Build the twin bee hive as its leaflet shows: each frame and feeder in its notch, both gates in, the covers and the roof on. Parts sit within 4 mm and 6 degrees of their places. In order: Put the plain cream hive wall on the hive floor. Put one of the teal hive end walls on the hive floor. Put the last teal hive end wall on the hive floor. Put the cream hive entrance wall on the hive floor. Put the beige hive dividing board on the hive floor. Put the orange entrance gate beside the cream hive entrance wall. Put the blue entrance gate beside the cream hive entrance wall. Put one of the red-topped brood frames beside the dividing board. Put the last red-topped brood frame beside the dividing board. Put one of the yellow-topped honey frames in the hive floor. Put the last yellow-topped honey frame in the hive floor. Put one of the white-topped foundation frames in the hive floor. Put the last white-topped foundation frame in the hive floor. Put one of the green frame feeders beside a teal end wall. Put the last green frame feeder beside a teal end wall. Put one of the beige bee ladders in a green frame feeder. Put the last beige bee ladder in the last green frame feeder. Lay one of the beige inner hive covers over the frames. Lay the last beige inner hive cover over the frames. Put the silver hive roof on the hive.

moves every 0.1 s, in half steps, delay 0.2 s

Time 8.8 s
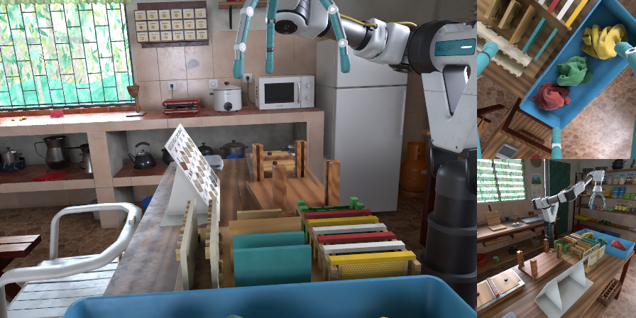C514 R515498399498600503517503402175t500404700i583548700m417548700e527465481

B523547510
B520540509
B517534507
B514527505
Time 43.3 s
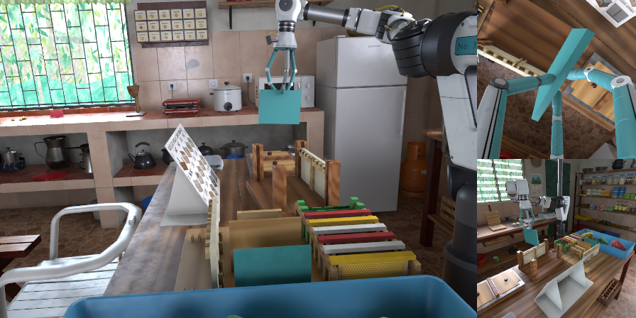C514 R533521583493600495485504599020t500493700i518512700m482512700e623471561

R506566520
R502540506
R500520498
hold
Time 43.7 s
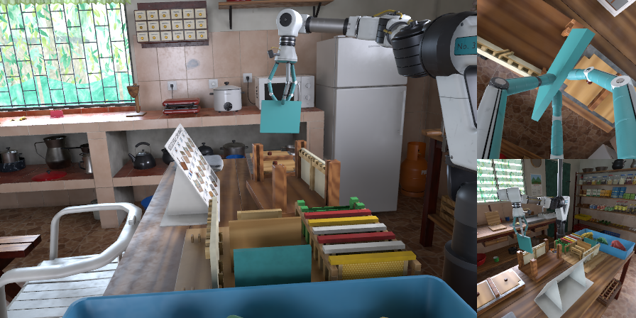C514 R535534596493600495484504599020t500493700i518512700m482512700e624474562

hold
hold
hold
hold
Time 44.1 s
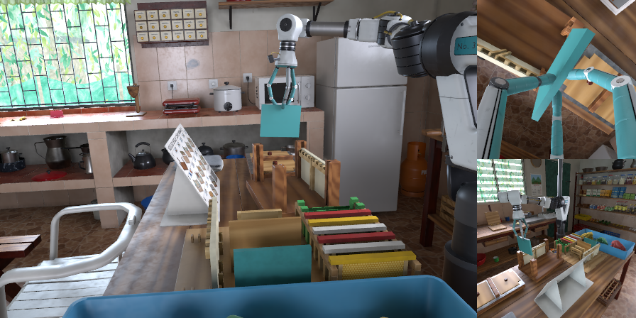C514 R535537596492600496484503599020t500493700i518512700m482512700e624475562

hold
R498496496e490512504
hold
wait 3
R500506498502500502500
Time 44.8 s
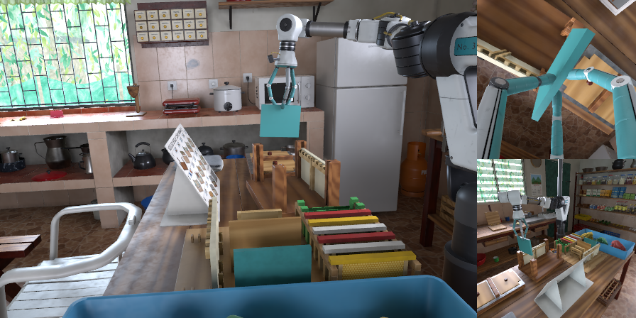C514 R534537596492600496484503599020t500493700i518512700m482512700e624476562

R500516500504500504500
R500516500
hold
hold
hold
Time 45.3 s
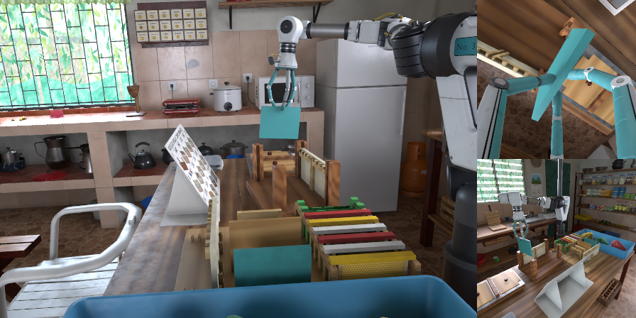C514 R534539597491600497484502599020t500493700i518512700m482512700e625476562

hold
R500498498
R500500498500498500500
R500504498
R500506498
R500508498
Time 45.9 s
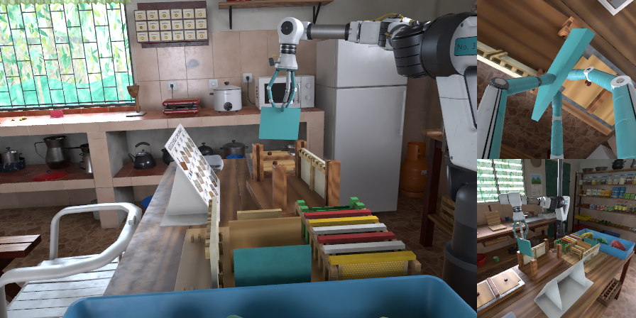C514 R534539597491600497484501599020t500493700i518512700m482512700e626477562

R500510498
R500512498
R500512498
R502510498
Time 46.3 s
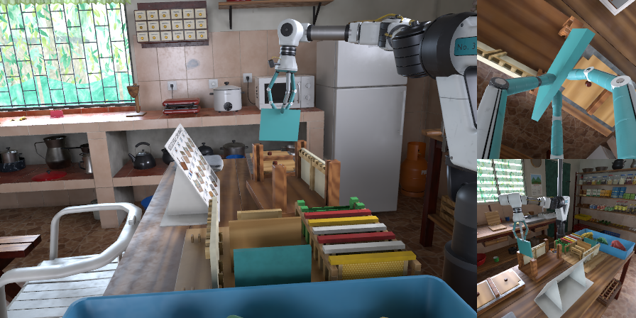C514 R534541597491600497483501599020t500493700i518512700m482512700e626477562

R506506498
R508502498
R510500498
hold
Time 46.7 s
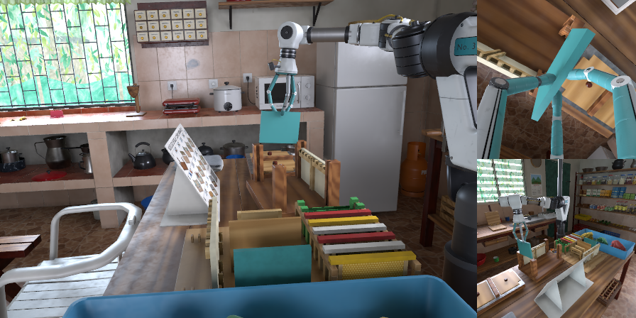C514 R534543597491600497483501598020t500493700i518512700m482511700e626477562

R498502496502500496500
R492504496502500492500
R486506494502500488500
R486506494502500488500
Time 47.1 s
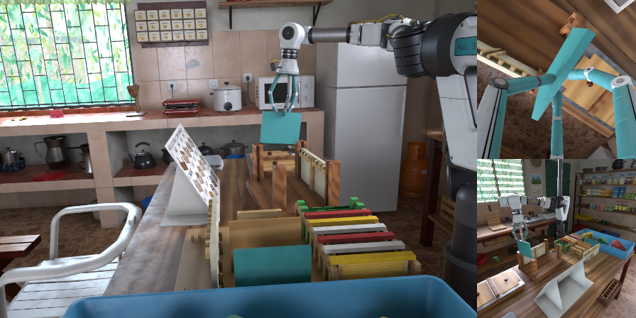C514 R535544597491600497483501599020t500493700i518512700m482512700e627477562

R488506494502500488500
R490506496
R492506498502500494500
R492506498
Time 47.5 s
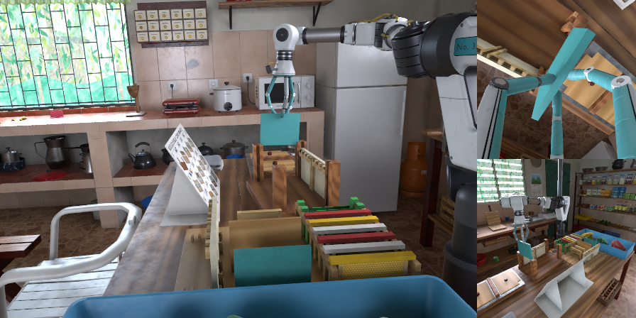C514 R534545597497600498483501599020t500493700i518512700m482512700e622476563

R494508496
R494508496502500498500t500505499i499498500m501498500
R496506496t500508498i499496499m501497500
Rt500511497i499494498m502495499
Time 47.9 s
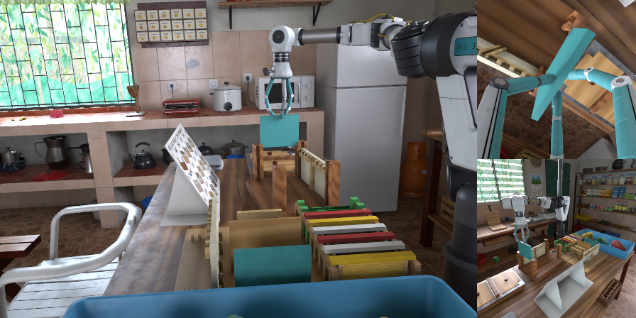C514 R532547597500600499483501599020t500493700i518512700m482511700e619476563

R498500498t500515495i498491497m503492498
Rt500518492i498488496m503489497
R500498498t500519491i497486496m503487496
R500498496500500500500
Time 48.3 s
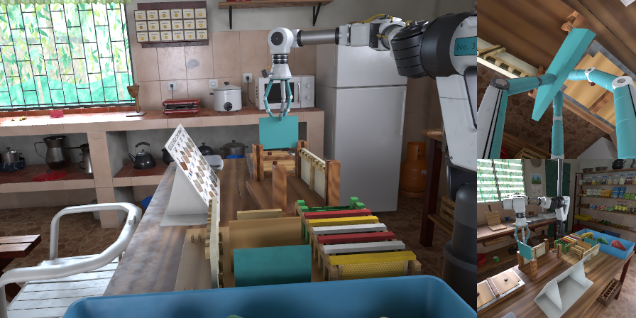C514 R532548597500600500483500599021t500493700i518513700m482513700e618476563

hold
hold
R502516496
R502536498
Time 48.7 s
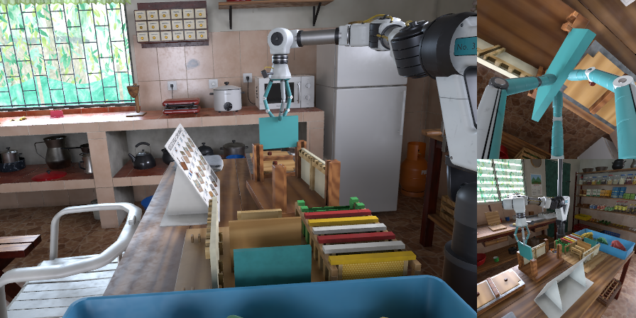C514 R532548597501600500483501599020t500493699i518513699m482512699e618476563

R502556498
R500568498e488524506
R500574498e488526506
R500580498e482528508
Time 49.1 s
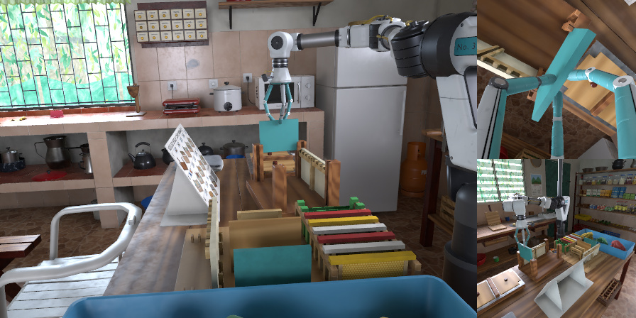C514 R532553597501600499483501599020t500493699i518513699m483512699e618477563

R500582500
R502582500
R502576500
R502568500t500505499i500498501m500498501
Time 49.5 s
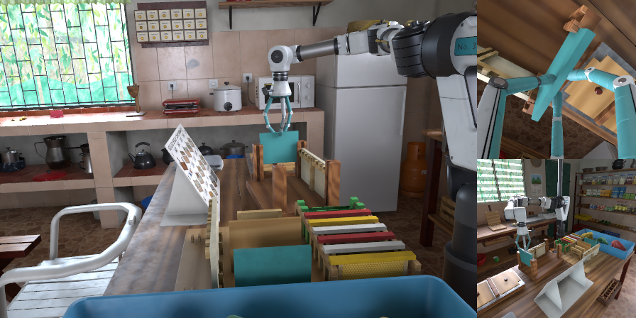C514 R532565597501600499483501599020t500493699i517512699m482512699e617480564

R500556500t500509499i500496502m501496502
R500544500t500513498i499494503m501495502
R500528498t500517495i499492501m502493500
Rt500521492i498491499m502492499
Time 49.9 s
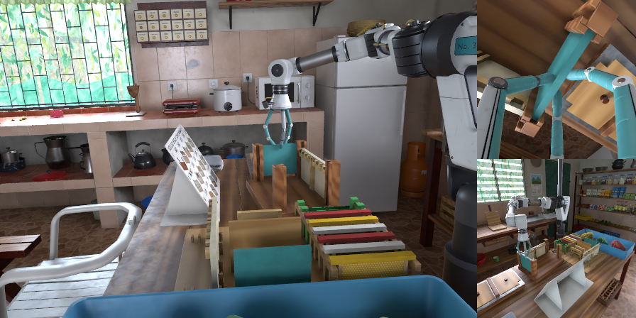C514 R532577597501600499483501599022t500491700i518512700m482512700e615482565

Rt500522491i498489496m502490496
hold
hold
hold
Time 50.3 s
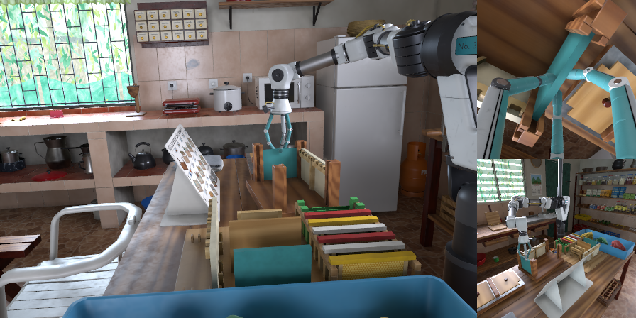C514 R532580597500600500483500599020t500493701i518512701m482512701e615483565

Rt500503498i500498499m500498500
R500496500t500501500i500499500m500499500
R500492500t500500501i501500500m499500500
R500486500t500501500m499501500
R502470500t500500499i502501500m498501500
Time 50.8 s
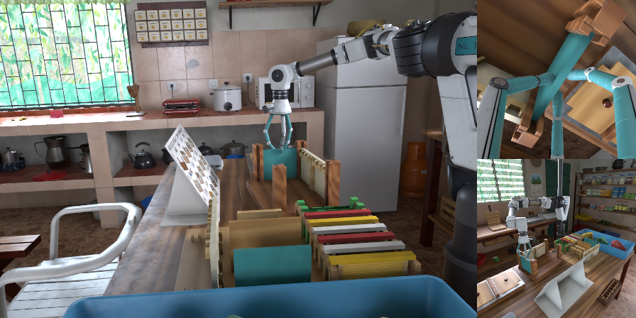C514 R532580597500600499483501599022t500490701i518513700m482512700e615483565

R502456500t500499499i503501500m497501500e500500500
R502460498t500495499i505503500m495502500e502504500
R500474496t500484498i508504500m491504500
R500488496t500481499i511505500m488506500
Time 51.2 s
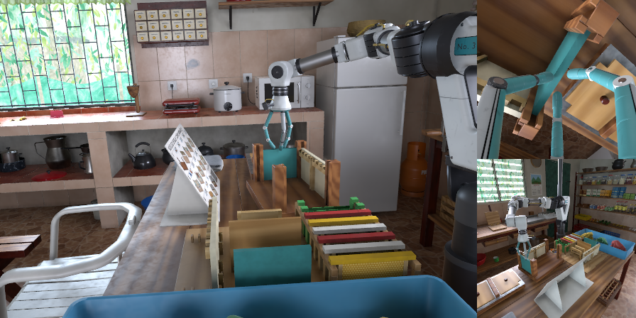C514 R532576598500600500483500599028t500488701i520514700m479514700e615482565

Rt500484499i511505499m488506499
Ri506502499m493503500
Ri501500500m499500500
R500494496i498498500m502499500
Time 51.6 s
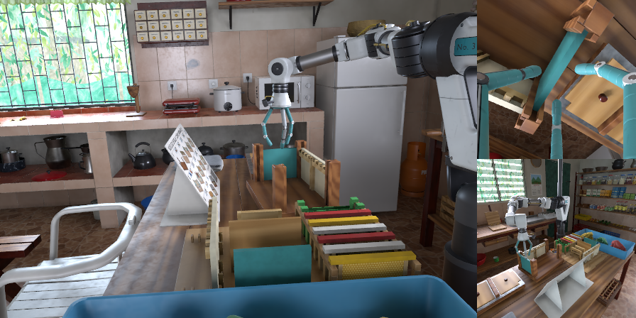C514 R532574597500600500483500599062t500467699i533520700m465520699e616482565

R502478496i497498500m503498500
R502458496i497498500m504498500
R504436496m504498500
R502422496
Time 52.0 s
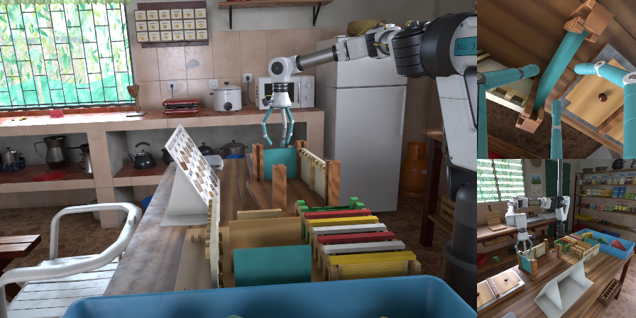C514 R532574597500600500483501599061t500465699i532518700m466519700e616482564

R502426496
R500438496
R500460496
hold
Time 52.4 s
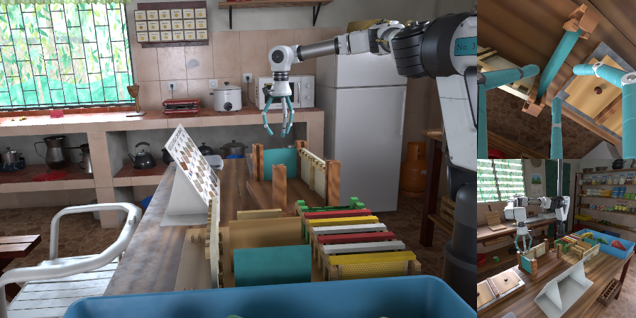C514 R532562597500600500483500599057t500465699i530517700m470518700e618479564

hold
hold
hold
B499500499
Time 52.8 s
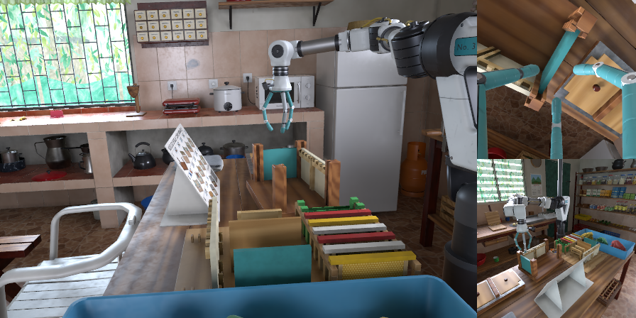C514 R532559597500600500483501599056t500465699i530517700m470518700e618478564

B492500491
B480501475
B465502458
B454503444
B446503435
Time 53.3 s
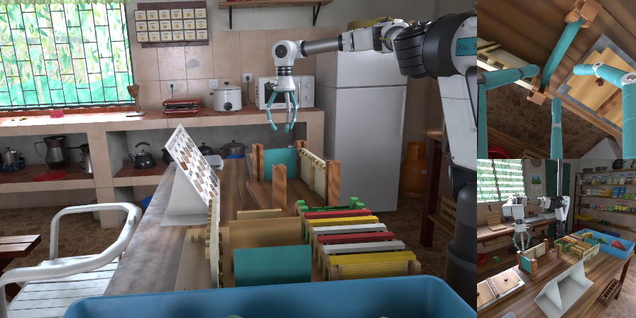C514 R540559600501600500486500599056t500465699i530517700m470517700e626478564

B443504431
B444503433
B451503441
B462502454
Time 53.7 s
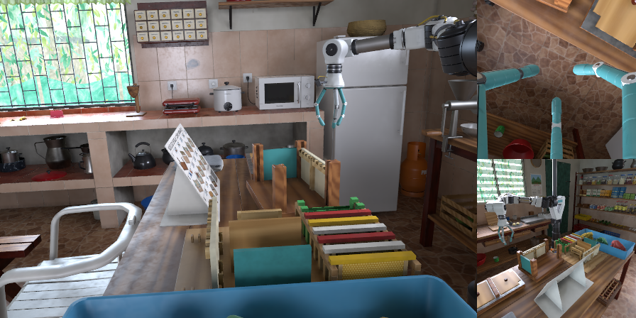C514 R594559615500600499504501600056t500465699i530517700m470517700e672478564

B476501470
hold
hold
hold
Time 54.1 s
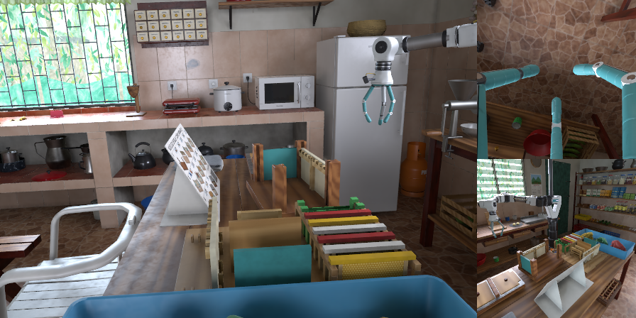C514 R638558619499600500517501598056t500465699i530517700m470517700e707478558

hold
hold
hold
hold
